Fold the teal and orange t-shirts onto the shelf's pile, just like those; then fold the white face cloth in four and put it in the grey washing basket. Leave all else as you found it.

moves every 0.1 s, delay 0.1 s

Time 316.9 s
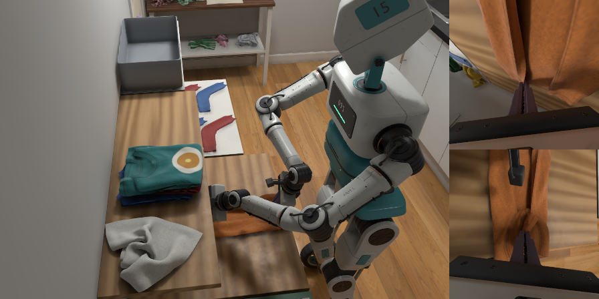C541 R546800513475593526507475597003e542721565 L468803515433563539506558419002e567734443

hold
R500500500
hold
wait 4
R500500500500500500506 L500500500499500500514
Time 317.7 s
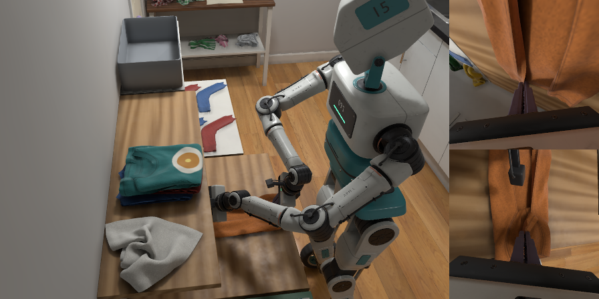C541 R546800513474593526507475597003e542722565 L468803515433563539506558419002e568734443

R500500498497498501500 L500500499494502500507
R500500497495497502514 L500499498489503500513
R501500496494497502500 L499499498486503500500e489487507
R501500495493496502509 L500500498486503499521
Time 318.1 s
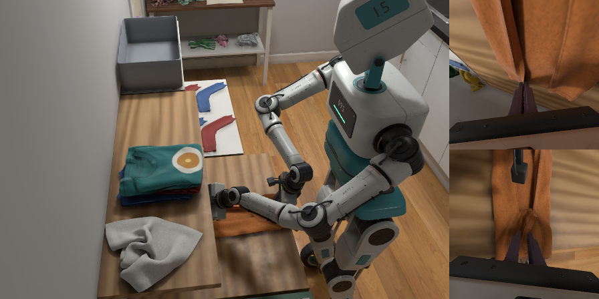C541 R546800511472594519504482598017e542721568 L468803515434568532503545411008e565731445

R500499496493496502500 L500499497486503500500
R500499496493496502508 L500500497486504500522
R500500495494496502500 L500500497486503500500
R501500495494496502509 L500499497486503500507
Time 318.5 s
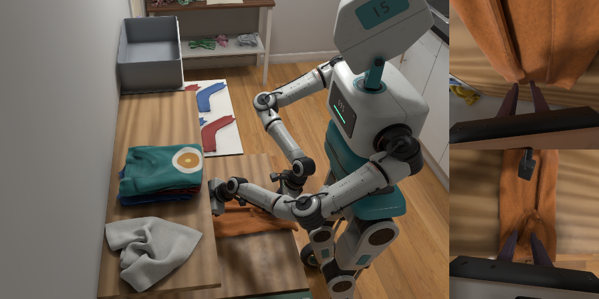C541 R546800509468594507498492600034e540721572 L468802514435574520498525403031e561727449

R501500495493496502500 L500499497486504499500
R501499495494497501500 L499499497487503499500
R501500494496497501500 L500500496492503500500
R501501492498497501500 L500501494497503501500
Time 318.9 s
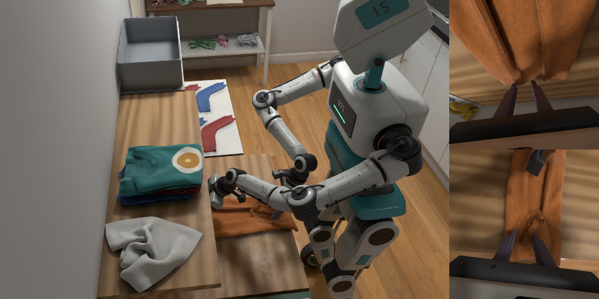C541 R547800507465594497493501600043e540721575 L468802512436577510493507401038e559724453

R503503487498496500500 L500502490500504501500
R502503483497496500500 L501502487501506501500
R501502482497495501500 L501501487501507501500
R502501482497494501500 L501501487500507501500
